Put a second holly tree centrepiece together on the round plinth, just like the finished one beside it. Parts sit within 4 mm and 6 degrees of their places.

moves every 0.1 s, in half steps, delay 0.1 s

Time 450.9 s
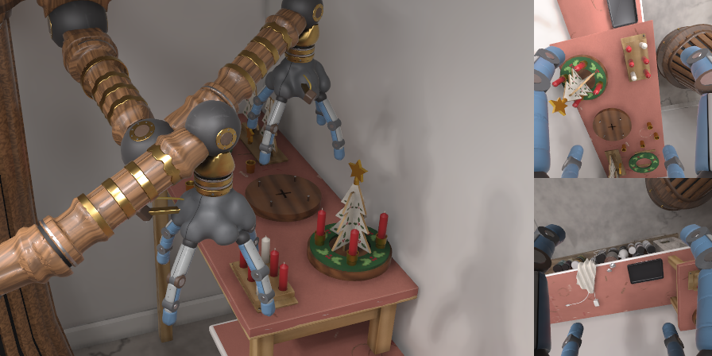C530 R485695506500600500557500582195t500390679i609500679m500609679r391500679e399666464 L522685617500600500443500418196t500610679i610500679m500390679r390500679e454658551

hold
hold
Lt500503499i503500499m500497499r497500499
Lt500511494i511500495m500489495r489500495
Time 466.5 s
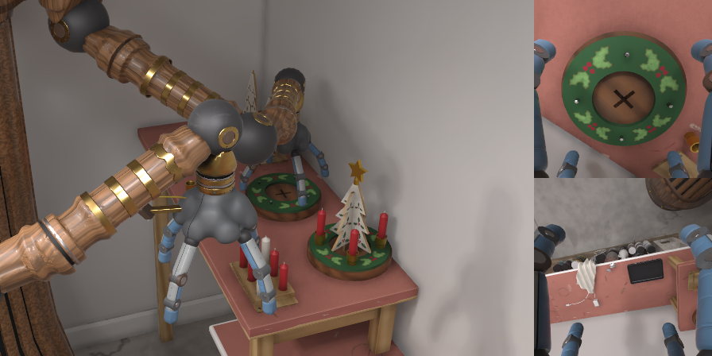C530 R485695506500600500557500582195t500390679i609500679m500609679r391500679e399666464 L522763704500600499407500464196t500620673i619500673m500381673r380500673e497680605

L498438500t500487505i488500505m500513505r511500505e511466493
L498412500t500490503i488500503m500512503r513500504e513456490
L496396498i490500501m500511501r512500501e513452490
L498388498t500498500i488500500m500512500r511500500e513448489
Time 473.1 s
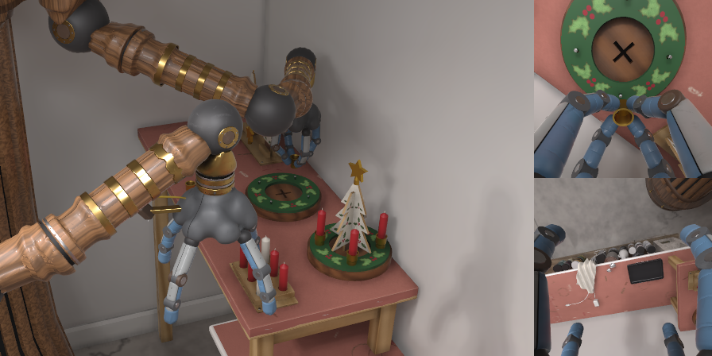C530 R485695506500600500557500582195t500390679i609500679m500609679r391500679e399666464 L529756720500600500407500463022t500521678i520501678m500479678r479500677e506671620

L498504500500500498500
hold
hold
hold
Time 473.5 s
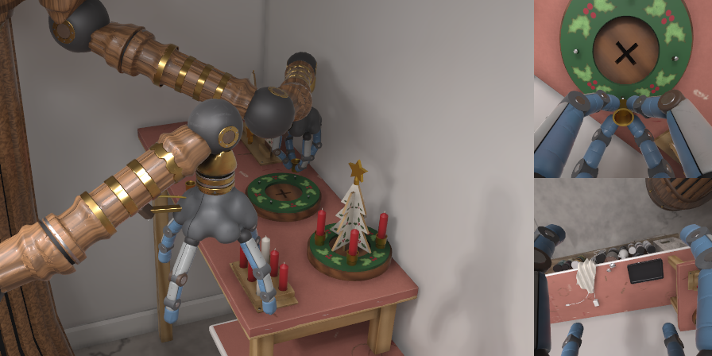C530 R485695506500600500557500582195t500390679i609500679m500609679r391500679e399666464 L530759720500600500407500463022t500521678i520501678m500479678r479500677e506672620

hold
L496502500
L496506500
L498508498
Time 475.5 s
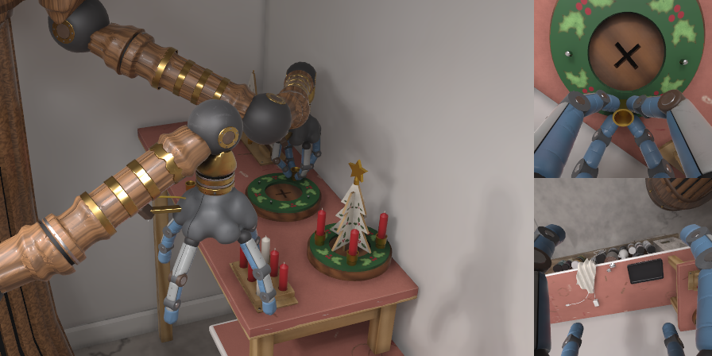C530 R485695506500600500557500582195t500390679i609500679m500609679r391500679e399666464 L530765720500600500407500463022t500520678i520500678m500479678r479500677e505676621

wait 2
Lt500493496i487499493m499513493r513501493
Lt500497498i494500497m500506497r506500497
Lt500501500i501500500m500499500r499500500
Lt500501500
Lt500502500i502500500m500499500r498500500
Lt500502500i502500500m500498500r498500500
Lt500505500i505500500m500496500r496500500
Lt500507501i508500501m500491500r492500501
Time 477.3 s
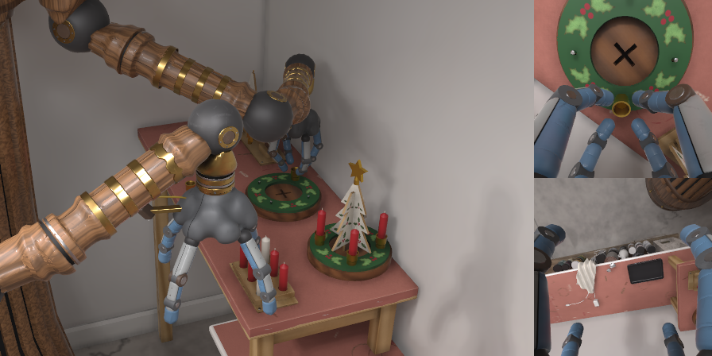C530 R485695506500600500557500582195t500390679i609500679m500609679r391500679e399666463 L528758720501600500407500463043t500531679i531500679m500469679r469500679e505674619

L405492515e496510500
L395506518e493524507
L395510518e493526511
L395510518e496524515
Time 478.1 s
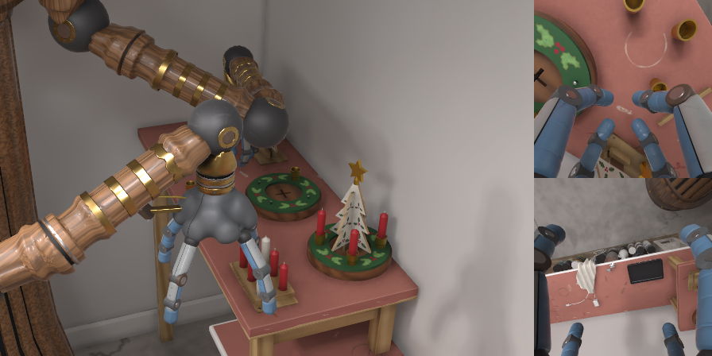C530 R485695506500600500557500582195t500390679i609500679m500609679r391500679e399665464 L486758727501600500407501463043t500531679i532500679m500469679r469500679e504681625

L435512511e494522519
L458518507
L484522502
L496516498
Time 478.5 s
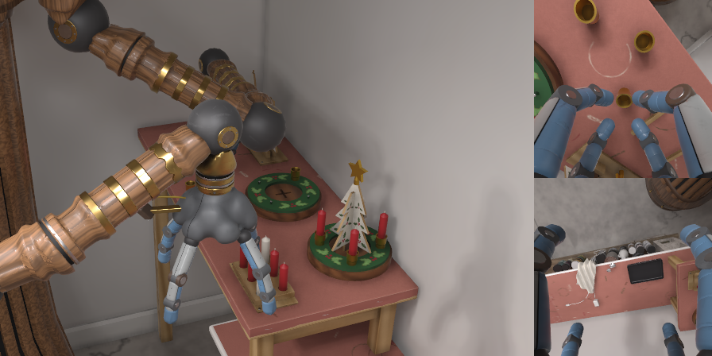C530 R485695506500600500557500582195t500390679i609500679m500609679r391500679e399666464 L473762729501600500407501463043t500531679i532500679m500469679r469500679e502687631

L498504498
hold
hold
L498518502
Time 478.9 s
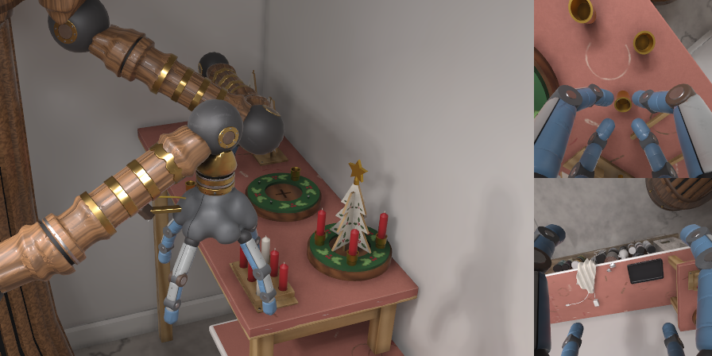C530 R485695506500600500557500582195t500390679i609500679m500609679r391500679e399665464 L472764729500600500407500463043t500531679i532500679m500469679r469500679e502688630

L500538502
L500538502
L498528500e495506494
L496516498
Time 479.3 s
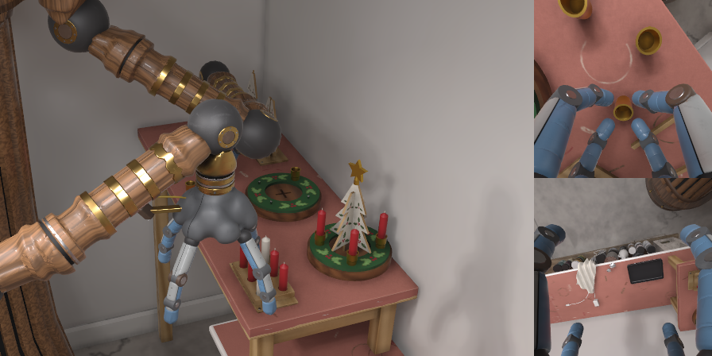C530 R485695506500600500557500582195t500390679i609500679m500609679r391500679e399666464 L473771729500600500407500463043t500531679i532500679m500469679r469500679e500691631

hold
hold
hold
L498498500t500498500i498500500m500503500r503500500
Lt500492500i492500500m500509500r509500500
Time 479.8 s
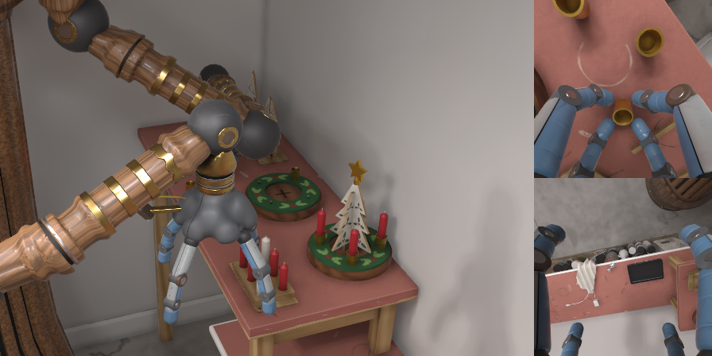C530 R485695506500600500557500582195t500390679i609500679m500609679r391500679e399665464 L473773729500600500407500463043t500531679i532500679m500469679r469500679e500691631

Lt500489500i488500500m500513500r512500500
Lt500488500i488500500m500512500r512500500
Lt500495500i494500500m500507499r506500499
Lt500499500i498500500m500503499r503500499
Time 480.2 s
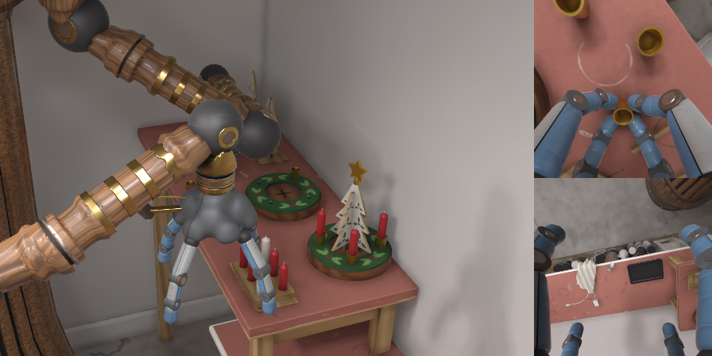C530 R485695506500600500557500582195t500390679i609500679m500609679r391500679e399665464 L473773729500600500407500463024t500522679i522500679m500478680r478500680e500691631

Lt500495497i492500496m500510495r509500495
Lt500490494i486500492m500516491r516500491
L498496500t500487493i481500489m500521488r520500489
L506480495
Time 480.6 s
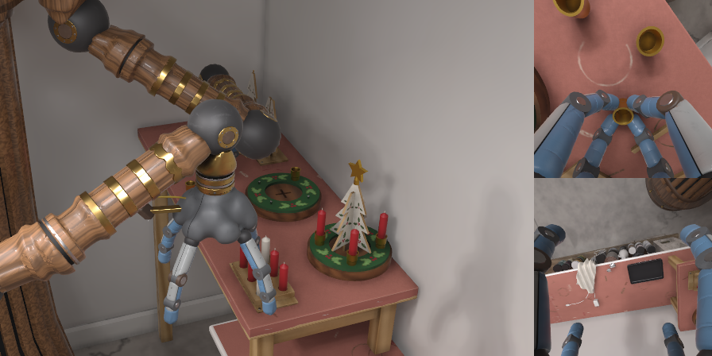C530 R485695506500600500557500582195t500390679i609500679m500609679r391500679e399665464 L473773729500600500407500463022t500521679i521500679m500479680r479500679e500691631

L517464488t500488493
L540458475
L564460461i483499490e508458445
L577462455e507452439
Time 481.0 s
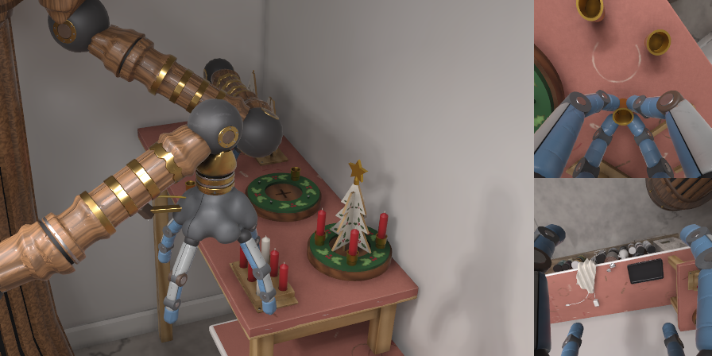C530 R485695506500600500557500582195t500390679i609500679m500609679r391500679e399665464 L478767727501600500407500463021t500521679i520500679m500480679r479500679e501687626

L579462455e503454441
L574466458e500460448
L564468465e497466456
L551476470e496474464
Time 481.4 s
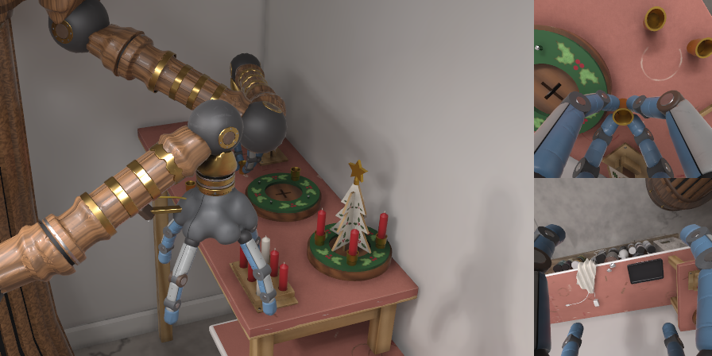C530 R485695506500600500557500582195t500390679i609500679m500609679r391500679e399666464 L495759717500600500407500463021t500521678i520500679m500480679r479500679e502678614

L542484475500500500500e495484470
L523502485e496494482
L505516493
L496514498
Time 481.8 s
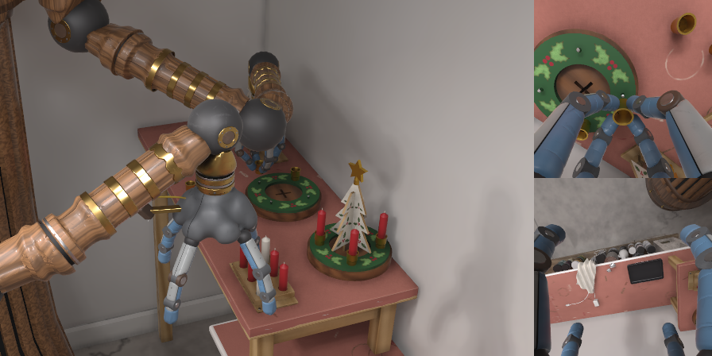C530 R485695506500600500557500582195t500390679i609500679m500609679r391500679e399666464 L505756712500600500407500462021t500521678i520500679m500480680r479500679e502674609

hold
hold
hold
L498498500
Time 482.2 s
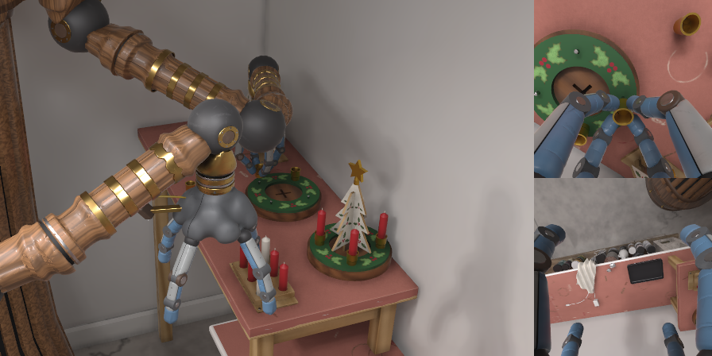C530 R485695506500600500557500582195t500390679i609500679m500609679r391500679e399665464 L505758711500600500407500463021t500521678i520500679m500480680r479500679e501675609

L498502500
L498506500
L498508500
L496508500
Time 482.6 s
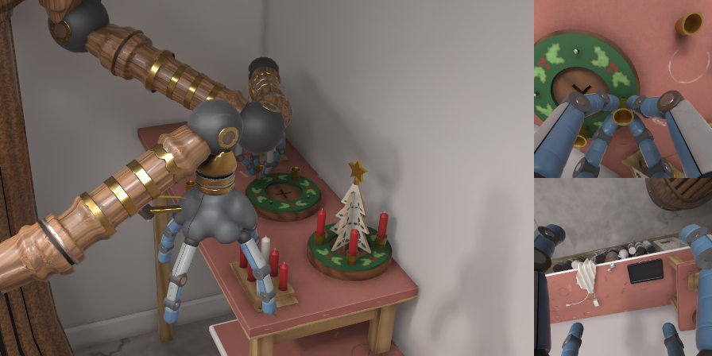C530 R485695506500600500557500582195t500390679i609500679m500609679r391500679e399666464 L505760712500600500407500463021t500521678i520500679m500480680r479500679e501675609

L496508500
L496508500
L498506500
L498506500
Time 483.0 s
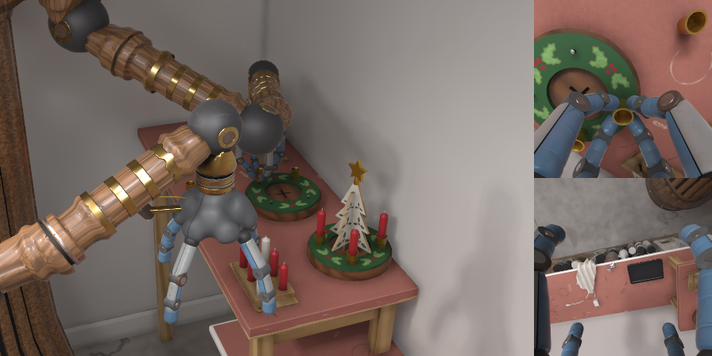C530 R485695506500600500557500582195t500390679i609500679m500609679r391500679e399666464 L505762712500600500407500463021t500521678i520500679m500480680r479500679e501677609

L498508500
L498508500m498520489
L498508500
L498508498
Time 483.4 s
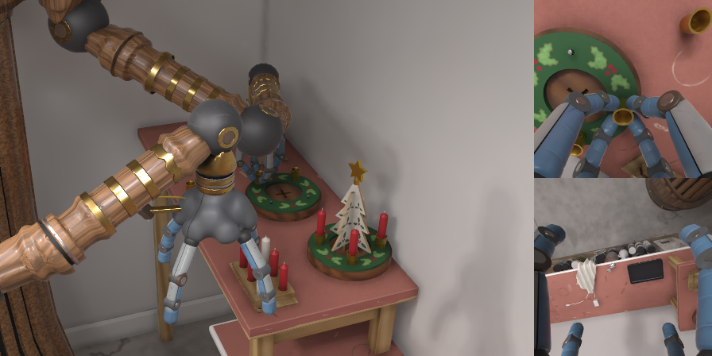C530 R485695506500600500557500582195t500390679i609500679m500609679r391500679e399666464 L505764712500600500407500463021t500521678i520500678m500480679r479500679e500678610

L498508500
L498508500
L498498500
hold
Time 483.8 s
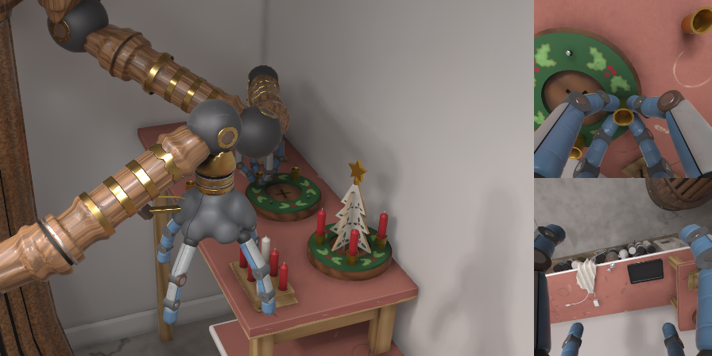C530 R485695506500600500557500582195t500390679i609500679m500609679r391500679e399665464 L505765712500600500407500463021t500521678i520500678m499480679r479501679e500679610

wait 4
Lt500488494i484500492m499518490r518500491
Lt500494498i492500497m500509496r509500496
Lt500501500i500499500m500500501r500499500
Li501500500m500499500r499500500
Lt500501499i501500499m500498499r498500499
Lt500502499i502500499m500498499r498500499
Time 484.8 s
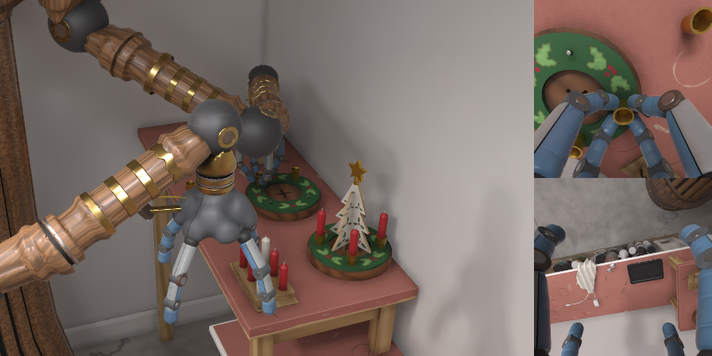C530 R485695506500600500557500582195t500390679i609500679m500609679r391500679e399665464 L505765712500600500407500463025t500523679i522501679m500479680r478501680e500679610

Lt500503500i503500500m500497500r497500500
Lt500510500i510499500m500490500r491499500
Lt500508500i508499500
Lt500505500
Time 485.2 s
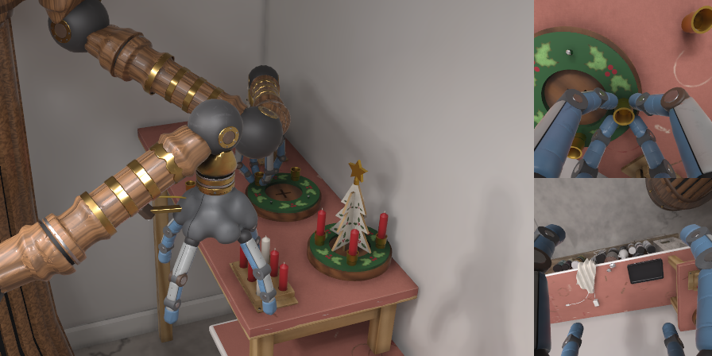C530 R485695506500600500557500582195t500390679i609500679m500609679r391500679e399666464 L505765712500600500407500463032t500527679i525501679m500475679r474501679e500679610

hold
L496484500t500499500
L496460500
L480450498
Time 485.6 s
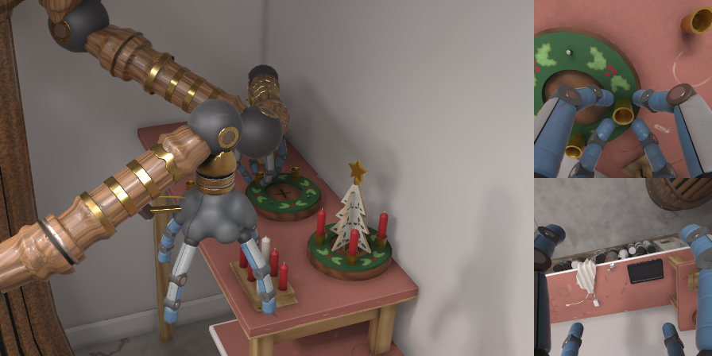C530 R485695506500600500557500582195t500390679i609500679m500609679r391500679e399666464 L505764712500600500407500463044t500532679i531500678m500468679r468500679e500678610

L453454497
L425470498e499496494
L403492497e496508498
L395506496e490524501
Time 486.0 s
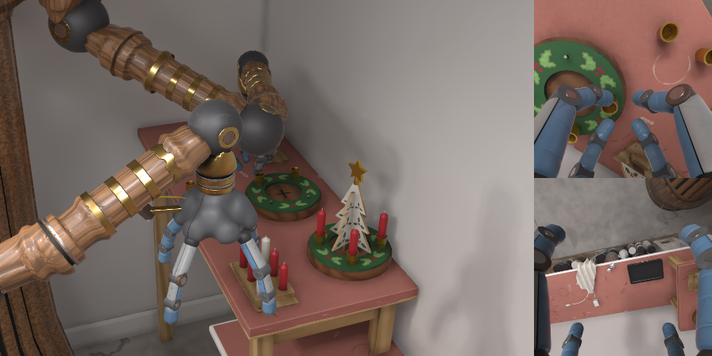C530 R485695506500600500557500582195t500390679i609500679m500609679r391500679e399666464 L496755711500600500407500463044t500531679i531500678m500468679r468500679e501676608

L393514498e489532507
L397514497e489532511
L403512497e489532513
L413512498e490530515
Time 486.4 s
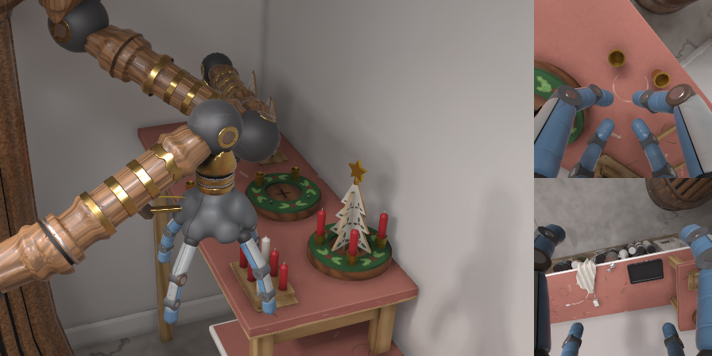C530 R485695506500600500557500582195t500390679i609500679m500609679r391500679e399665464 L473757711501600500407501463044t500531679i531500678m500468679r468500679e499682611

L427512496e489528513
L451516497e493518507
L478524498
L494520499
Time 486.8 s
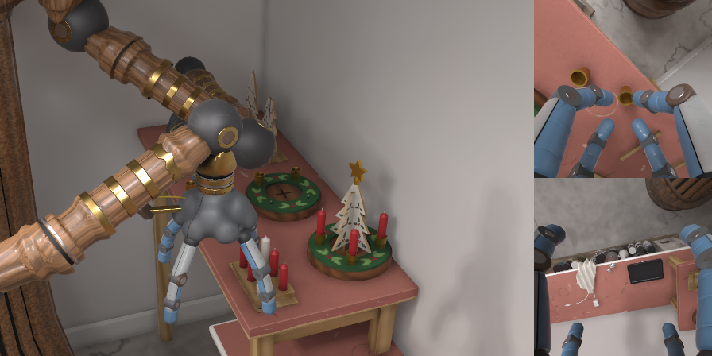C530 R485695506500600500557500582195t500390679i609500679m500609679r391500679e399666464 L458761710500600500407501463044t500531679i531500678m500468679r468500679e497689615

hold
L498500500
L498498500
hold
L498510500
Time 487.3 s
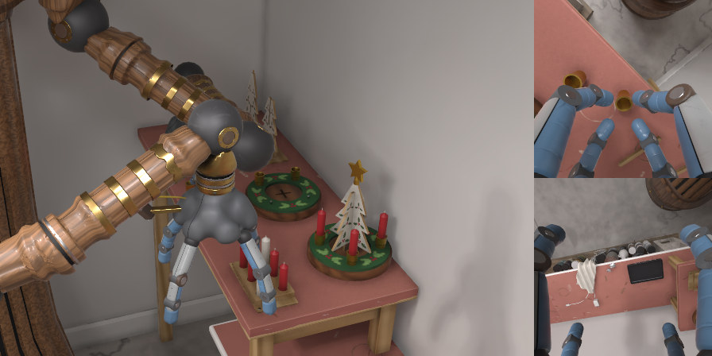C530 R485695506500600500557500582195t500390679i609500679m500609679r391500679e399665464 L457764710500600500407500463044t500531679i531500678m500468679r468500679e496690615

L496532502
L496540504
L496534502
L496522500
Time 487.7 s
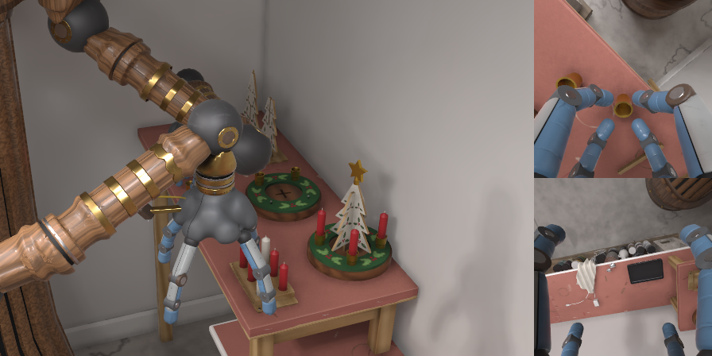C530 R485695506500600500557500582195t500390679i609500679m500609679r391500679e399665464 L457770710500600500407500463044t500531679i531500678m500468679r468500679e495692615

hold
hold
hold
hold
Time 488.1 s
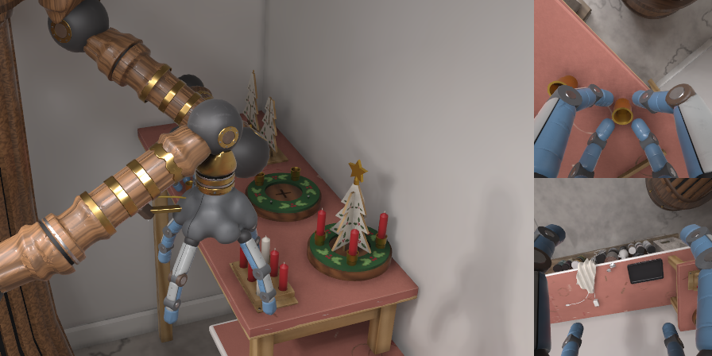C530 R485695506500600500557500582195t500390679i609500679m500609679r391500679e399665464 L457773710500600500407500463044t500531679i531500678m500468679r468500679e494694615

Lt500497500i498500500m500504500r503500500
Lt500492500i492500500m500510500r509500500
Lt500489500i489500500m500513500r512500500
Lt500488500i489500500m500512499r513500499
Lt500495500i495500500m500507499r506500499
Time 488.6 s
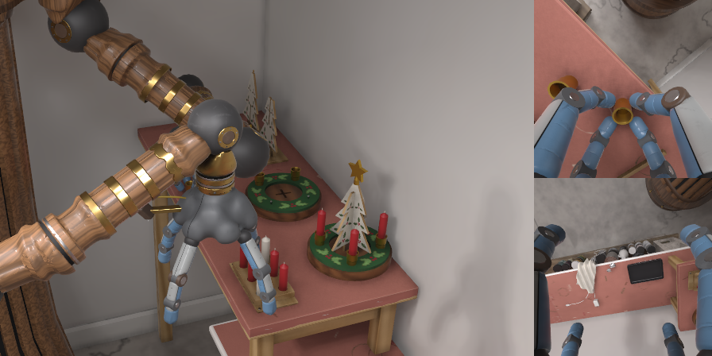C530 R485695506500600500557500582195t500390679i609500679m500609679r391500679e399665464 L457772710500600500407500463030t500524679i526500679m500475680r475500679e494694615

Lt500499499i499500499m500504498r502500499
Lt500495496i492500495m500511494r508500495
Lt500490494i486500492m500517491r515500492
L498494500t500487493i482500491m500520489r518500490
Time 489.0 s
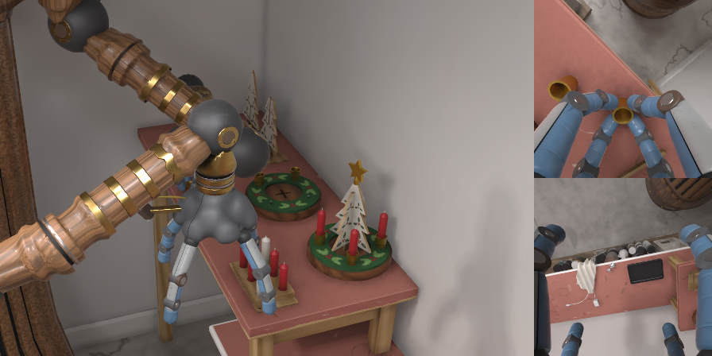C530 R485695506500600500557500582195t500390679i609500679m500609679r391500679e399665464 L457772710500600500407500463024t500522679i522500679m500479680r478500679e494694615

L498472500i483500491e508484499
L506452495e511474493
L534450482e508460467
L565458469r517499491e504448443
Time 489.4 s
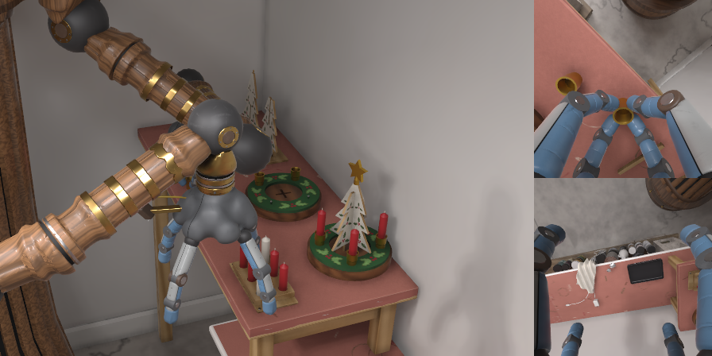C530 R485695506500600500557500582195t500390679i609500679m500609679r391500679e399665464 L458767710500600500407500462022t500521678i521500678m499480679r479501679e496691614

L586468460e499442434
L592478460e495444434
L592480460e491448439
L592480458e488452445
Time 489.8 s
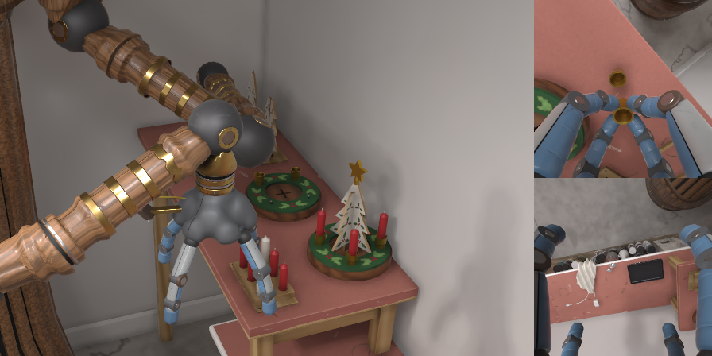C530 R485695506500600500557500582195t500390679i609500679m500609679r391500679e399665464 L475760702500600500407500462022t500521678i521500678m499480679r479501679e496679602

L592482458e486456447
L590482458e487460457
L584484460e488468465
L579486465i485501492m501518490e491472473
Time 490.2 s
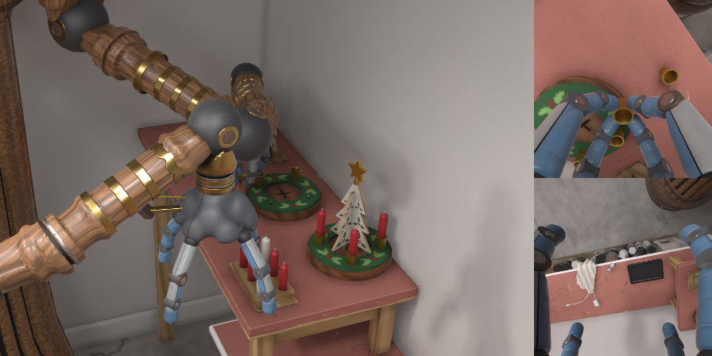C530 R485695506500600500557500582195t500390679i609500679m500609679r391500679e399665464 L496756693499600500407499462022t500521678i521500678m499480679r479501679e494670591

L565490471
L548496479
L525510489
L506520497
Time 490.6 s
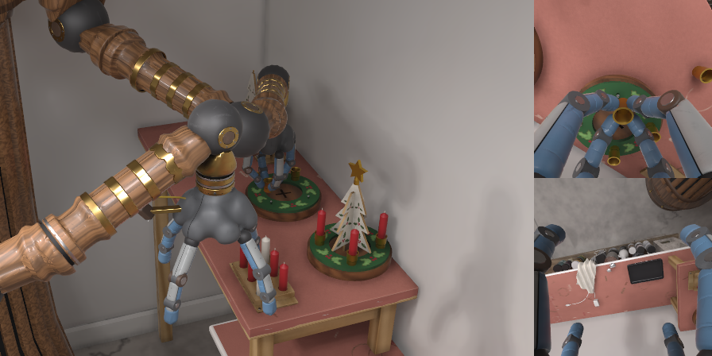C530 R485695506500600500557500582195t500390679i609500679m500609679r391500679e399665464 L512755687499600500407500462022t500521678i521500678m500480679r479500679e492665587

L496514500
hold
L496498500500500498500
hold
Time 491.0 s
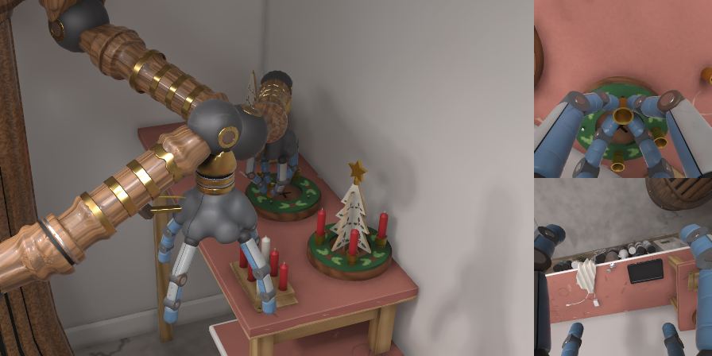C530 R485695506500600500557500582195t500390679i609500679m500609679r391500679e399665464 L513758686500600500407500462022t500521678i521500678m500480679r479500679e492667587

hold
L498498500
L498502500
L498506502
L498508502
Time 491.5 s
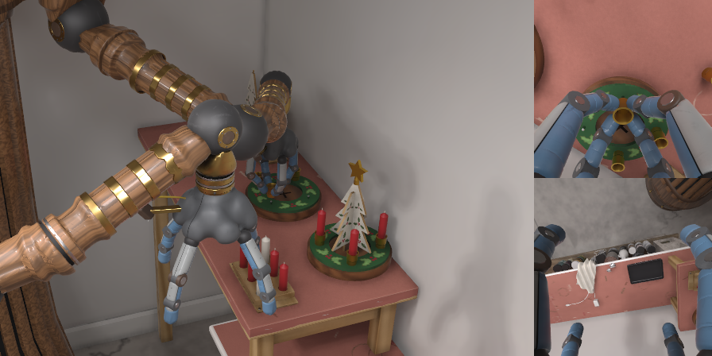C530 R485695506500600500557500582195t500390679i609500679m500609679r391500679e399665464 L513758686500600500407500462022t500521678i521500678m500480679r479500679e492667587

L498508502
L498508500
L498508500
L498508500e500498500
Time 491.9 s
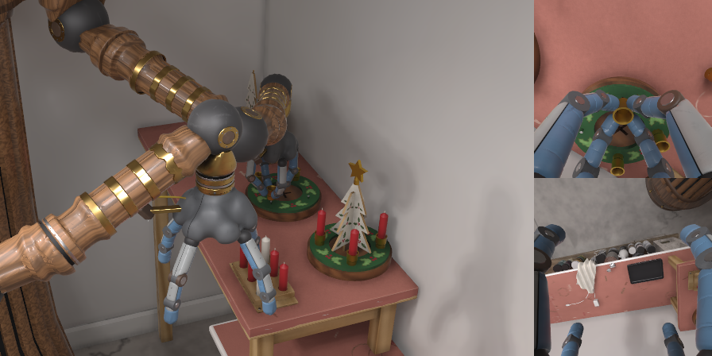C530 R485695506500600500557500582195t500390679i609500679m500609679r391500679e399665464 L513761687500600500407500462022t500521678i521500678m500480679r479500679e492669588

L498508498
L498508498
L496508500
L496508500
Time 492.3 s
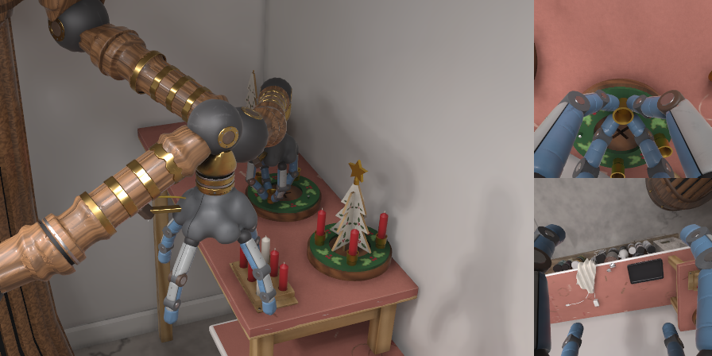C530 R485695506500600500557500582195t500390679i609500679m500609679r391500679e399665464 L513763687500600500407500462022t500521678i521500678m500480679r479500679e492669588

L498508500
L498508500
L498508500
hold
